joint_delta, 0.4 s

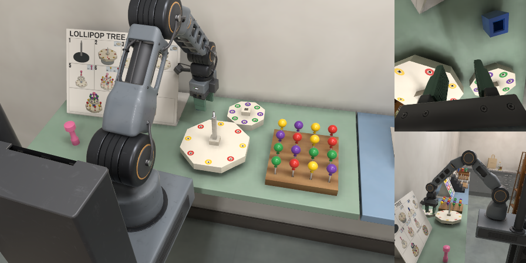R joints 1 41 98 0 41 -85, 538 -5 91, -1 0 -100, 99 -10 -1, 46. Torso joints 536. Base. Camera -426 -391 894, 68 30 -67, 35 -94 -6

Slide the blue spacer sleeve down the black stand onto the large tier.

R518513470600526654500 B500500500
